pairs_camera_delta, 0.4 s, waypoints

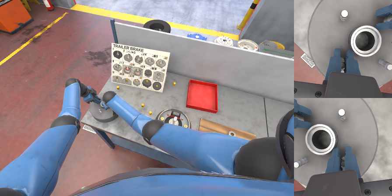R -239 48 938, -21 21 95, 84 -46 29, 11. L -334 20 956, 32 41 85, 31 81 -51, 11. Base. Camera 879, 0 -54 -84

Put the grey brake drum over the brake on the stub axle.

R: position x=-10 y=-11 z=-11 rotation rx=+1.2 ry=-1.0 rz=+0.1 grip=-11 | L: position x=+12 y=-2 z=-10 rotation rx=+0.1 ry=+1.3 rz=-0.1 grip=-11 | base forward=+0 left=+0 turn_left=+0.0
